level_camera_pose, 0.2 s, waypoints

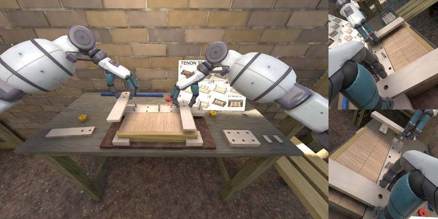R 101 313 465, 0 100 -4, -100 0 2, 44, tips 21 25 153, 30 89 154, 6 90 154. L -195 266 473, 0 100 0, -100 0 0, 45, tips 21 -24 153, 30 -89 155, 6 -89 155. Camera 424, 0 60 80, 100 0 0
R525578366500600496400500502044t500500500i500500500m500500500 L451566368500600500400500500045t500500500i500500500m500500500

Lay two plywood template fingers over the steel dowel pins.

R525579366500600496400500502030t502521496i500487497m500492498 L451566368500600500400500500029t501483497i500509498m500505499
